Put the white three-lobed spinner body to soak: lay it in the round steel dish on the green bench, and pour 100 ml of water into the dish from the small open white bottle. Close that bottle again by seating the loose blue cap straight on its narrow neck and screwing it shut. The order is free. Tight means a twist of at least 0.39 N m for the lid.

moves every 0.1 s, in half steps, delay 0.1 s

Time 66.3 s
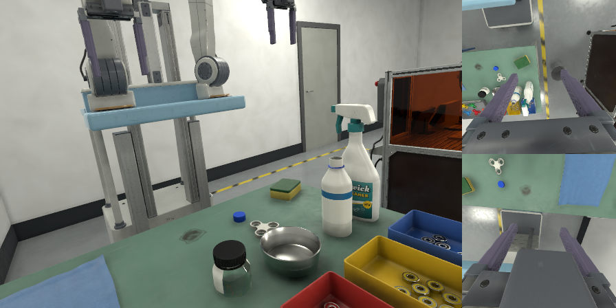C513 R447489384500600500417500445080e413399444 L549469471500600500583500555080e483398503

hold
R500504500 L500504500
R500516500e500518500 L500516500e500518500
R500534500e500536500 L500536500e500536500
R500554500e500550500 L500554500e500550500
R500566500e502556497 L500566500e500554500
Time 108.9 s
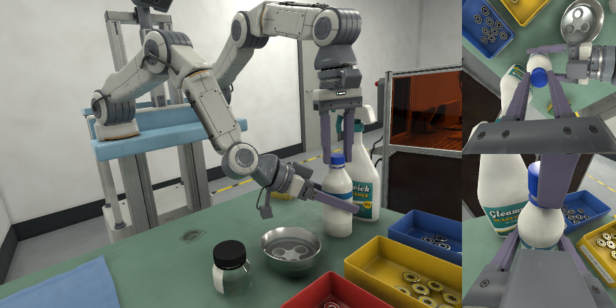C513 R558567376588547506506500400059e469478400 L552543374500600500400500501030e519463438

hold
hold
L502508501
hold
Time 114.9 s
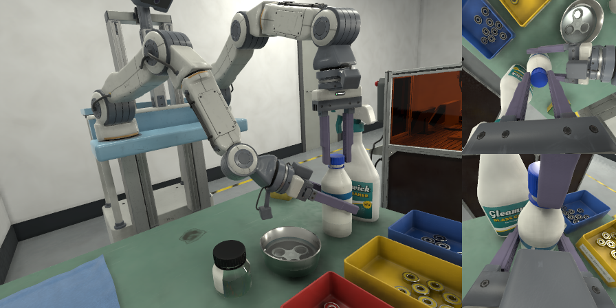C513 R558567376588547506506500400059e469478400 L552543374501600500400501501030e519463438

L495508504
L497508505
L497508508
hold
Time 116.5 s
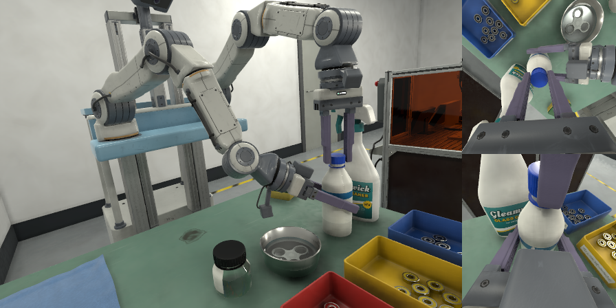C513 R559567376587548506506500400059e469477400 L553543375499600500400499501030e520463438

hold
L507508497
L505508496
L504508493
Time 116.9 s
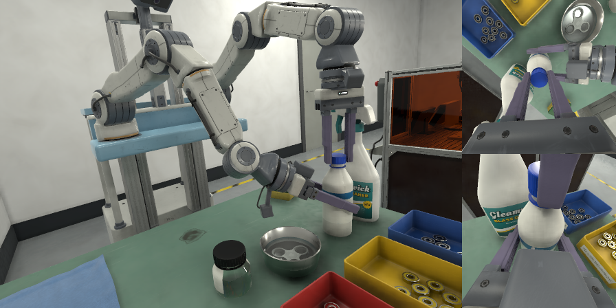C513 R559567376587548506506501400059e469478400 L553543375499600500400499501030e520464438

hold
L502508494
L502508494
L499506494
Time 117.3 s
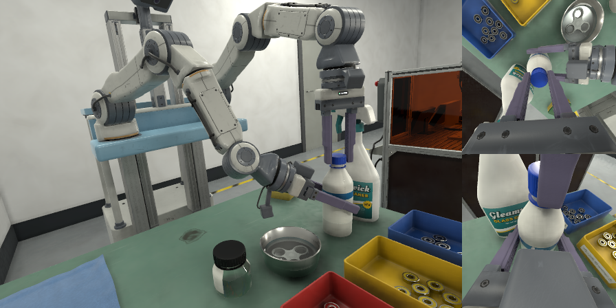C513 R559567376587548506506501400059e469478400 L553543374499600501400499501030e520464437

hold
L498506496
L498506499
hold
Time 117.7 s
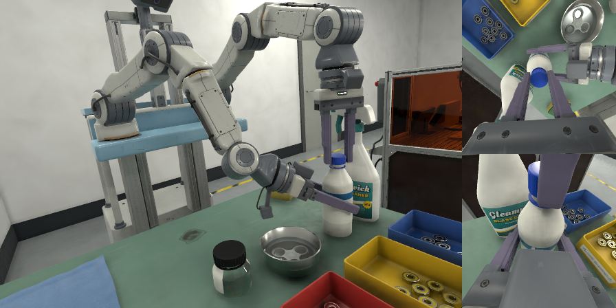C513 R558567376588547506506501400059e469478400 L552543374500600501400500501030e520464437

L499506502
hold
L502508501
L500508500500502500500
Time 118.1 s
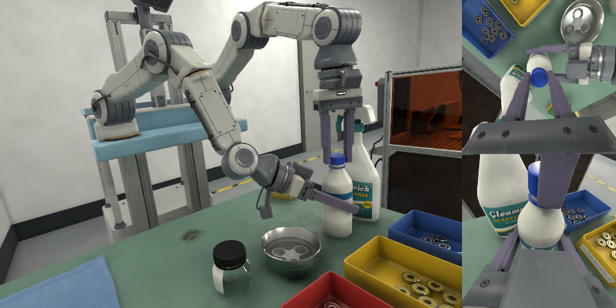C513 R558567376588547506506501400059e469478400 L552543374500600500400500501030e519463438

L502508501500504500500
L502508501500502500500
L502508501498496499500
L499508502498492499500
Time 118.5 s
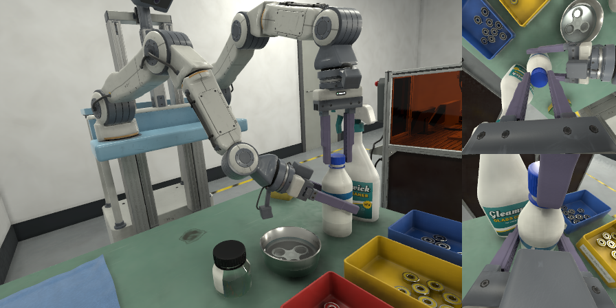C513 R558567376588547506506501400059e469478400 L552543374500600500400500502030e519463438

L502508501500496500500
L502508501500502500500
L500508500500506500500
L500508500
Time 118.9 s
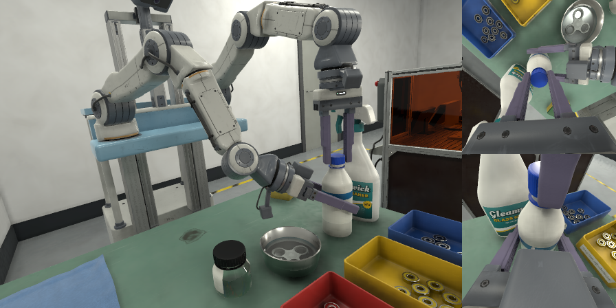C513 R558567376588548506506500400059e469478400 L552543374500600500400500501030e519463438

L501508498500498500500
L500508500500494500500
hold
L499506502498502499500
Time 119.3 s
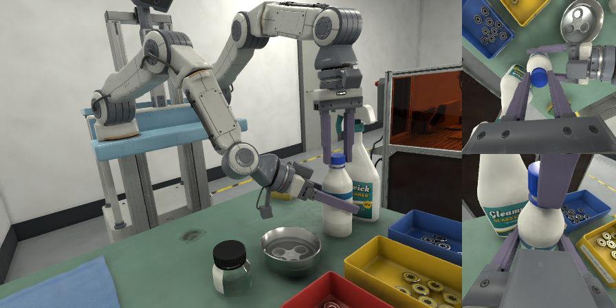C513 R558567376588548506506501400059e469478400 L552543374500600500400500501030e519463438

L500508500500506500500
L498508499
L499508502500500500500
L499508502500494500500
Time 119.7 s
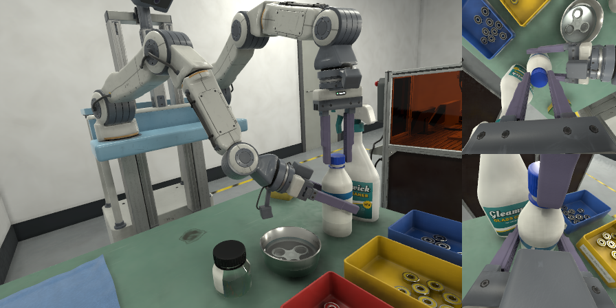C513 R558567376588547506506501400059e469478400 L552543374500600500400500502030e519463438

hold
L501508503500498500500
L501508503500504500500
L501508503500506500500
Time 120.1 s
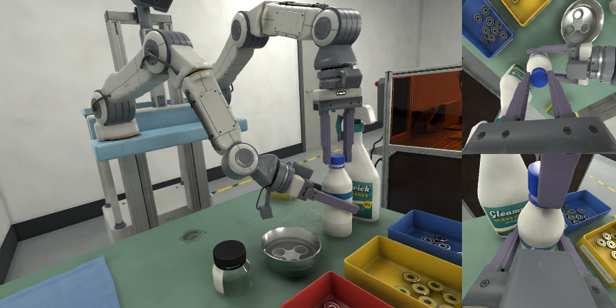C513 R558567376588547506506500400059e469478400 L552543374500600500400500500030e519463438

L501508503500502500500
L502508501500496500500
L504508500500494500500
L503508499500498500500
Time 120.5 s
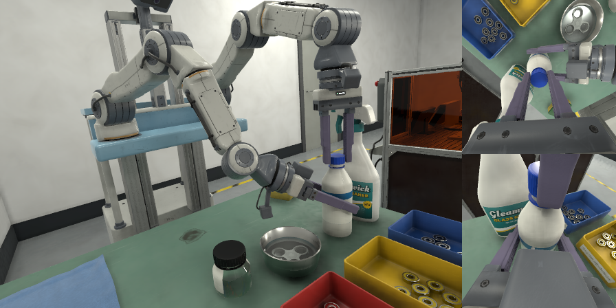C513 R558567376588547505506500400059e469478400 L552543375500600500400500502030e519462438

L503508499501504498500
L500508500501506498500
L501508498
L501508498498496499500
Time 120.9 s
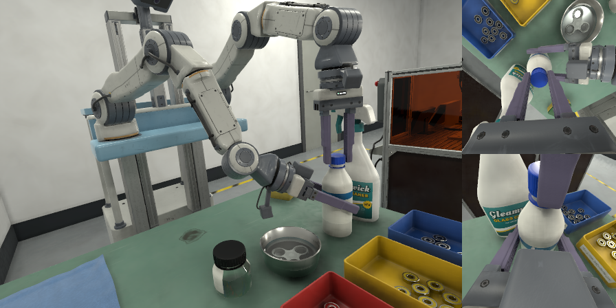C513 R558567376588548506506501400059e469478400 L552543374500600500400500502030e519463438

L498508499498492499500
L498508499498494499500
L497508501500502500500
L499506502500506500500
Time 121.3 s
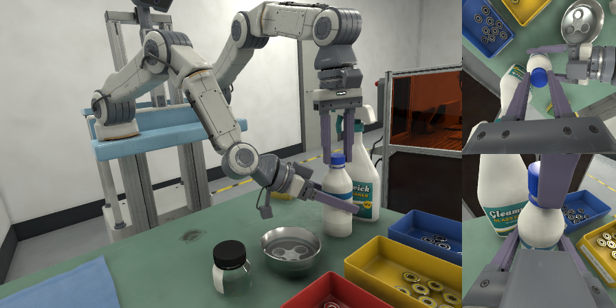C513 R558567376588547506506501400059e469478400 L552543374500600500400500500030e519463438

L499508502
L497508501500500500500
L498508503500494500500
L500508504
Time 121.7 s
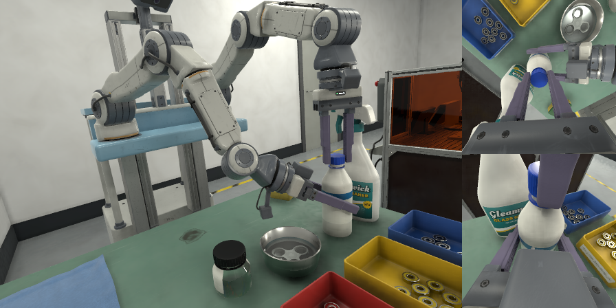C513 R558567376588547506506500400059e469478400 L552543374500600500400500502030e519463438

L500508504500500500500
L502508504500506500500
hold
L503508502500500500500
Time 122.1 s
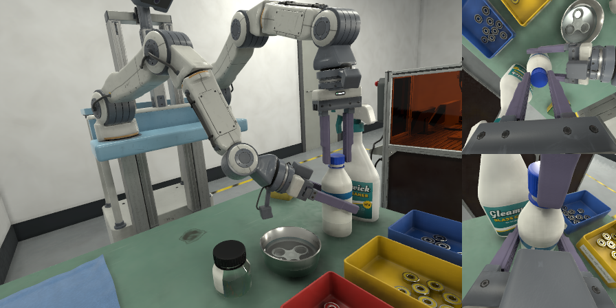C513 R558567376588547505506500400059e469478400 L552543375500600499400500502030e519462438

L503508502500494500500
hold
L504508500501498498500
L506508499501504498500
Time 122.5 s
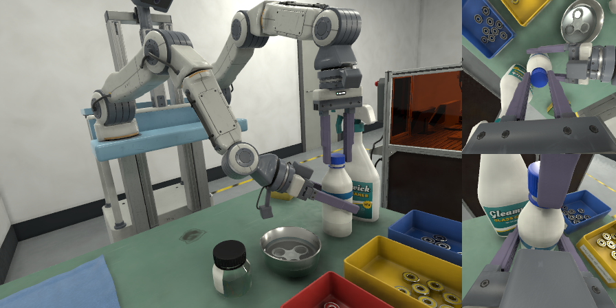C513 R558567376588548506506500400059e469478400 L552543375500600499400500500030e519462438

L506508499501506498500
L503508499501502498500
L503508499501496498500
L502508497499494497500
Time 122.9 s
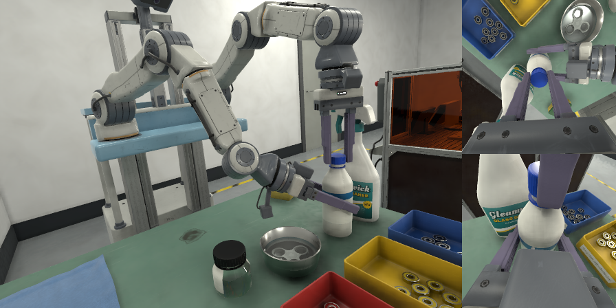C513 R559567376588548506506501400059e469478400 L553543374500600500400500502030e520463438

L501508498498496499500
L499508497498504499500
L499508497498506499500
L498508499
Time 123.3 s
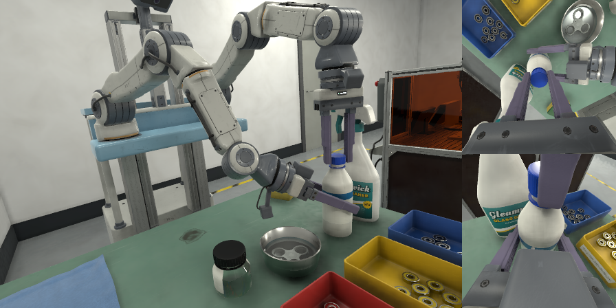C513 R559567376588548506506501400059e469478400 L552543374500600500400500501030e520463438

L497508498498498499500
L496508500498494499500
hold
L497506501500500500500
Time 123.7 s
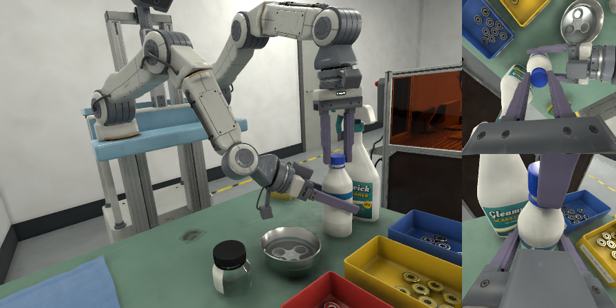C513 R558567376588547506506501400059e469478400 L552543374500600500400500501030e519463438

L497508501500506500500
L496508502
L495508504500500500500
L498508503500494500500
